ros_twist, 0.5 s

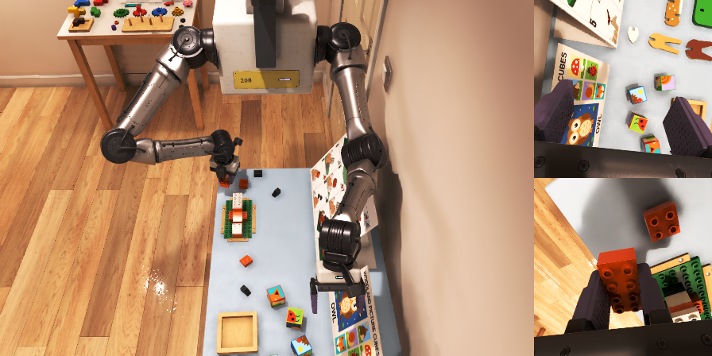R 208 -153 75, 0 0 -100, 28 96 0, 30. L 794 161 307, 57 0 -82, 0 -100 0, 94. Base. Camera 1211 20 1285, -64 -2 -77, 0 100 -2

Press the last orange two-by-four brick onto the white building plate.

right_twist: {linear: {x: 0.141, y: 0.054, z: 0.057}, angular: {x: 0.01, y: -0.02, z: -1.54}}
right_gripper: {position: 0.000}
left_twist: {linear: {x: 0.000, y: 0.000, z: 0.000}, angular: {x: 0.00, y: 0.00, z: 0.00}}
left_gripper: {position: 0.094}
cmd_vel: {linear: {x: 0.000, y: 0.000}, angular: {z: 0.000}}
